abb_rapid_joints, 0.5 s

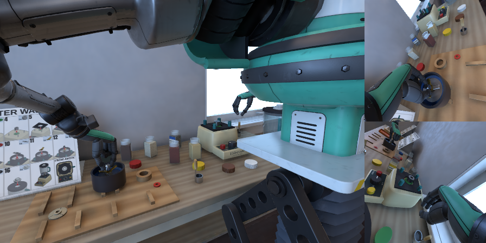R joints -61 139 14 77 -148 -45 -119, 539 -271 150, 12 24 -96, 42 87 26, 10, tips 15 35 124, 21 59 125, 4 60 125, -12 60 122, -27 62 109. L joints -36 76 18 102 107 -49 -61, 368 403 78, 0 1 -100, -62 78 1, 5, tips 15 -34 124, 15 -64 126, 6 -43 75, -10 -40 66, -22 -40 59. Torso joints 336. Base. Camera -214 372 343, 90 -37 -24, -38 -92 -3
T_ROB_R: MoveAbsJ [-60.9,139.3,14.0,77.5,-148.0,-45.2,-119.2], vmax, fine, tool0;
T_ROB_R: g_MoveTo 9.6;
T_ROB_R: Set_thumb [15.2,34.7,124.4];
T_ROB_R: Set_index [20.8,59.0,125.3];
T_ROB_R: Set_middle [3.8,59.6,125.3];
T_ROB_R: Set_ring [-12.3,59.8,122.0];
T_ROB_R: Set_little [-27.2,61.6,109.2];
T_ROB_L: MoveAbsJ [-35.9,75.8,17.8,102.1,106.9,-48.7,-60.7], vmax, fine, tool0;
T_ROB_L: g_MoveTo 5.0;
T_ROB_L: Set_thumb [15.0,-33.8,124.5];
T_ROB_L: Set_index [15.1,-64.4,125.7];
T_ROB_L: Set_middle [6.2,-43.2,74.6];
T_ROB_L: Set_ring [-10.3,-40.5,65.6];
T_ROB_L: Set_little [-21.6,-39.6,59.0];
Set_torso [336.3];
Set_base [0.0,0.0,0.0];

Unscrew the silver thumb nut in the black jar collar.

T_ROB_R: g_MoveTo 9.8;
T_ROB_R: Set_thumb [15.1,34.7,124.5];
T_ROB_R: Set_index [20.8,59.1,125.0];
T_ROB_R: Set_middle [3.8,59.4,125.0];
T_ROB_R: Set_ring [-12.4,59.8,122.1];
T_ROB_R: Set_little [-27.3,61.5,109.2];
T_ROB_L: MoveAbsJ [-44.2,70.8,26.0,108.5,92.7,-42.1,-39.4], vmax, fine, tool0;
T_ROB_L: g_MoveTo 0.0;
T_ROB_L: Set_thumb [15.9,-48.1,119.3];
T_ROB_L: Set_index [17.3,-48.7,120.4];
T_ROB_L: Set_middle [6.1,-43.3,71.7];
T_ROB_L: Set_ring [-10.4,-40.5,62.6];
T_ROB_L: Set_little [-20.6,-39.6,57.0];
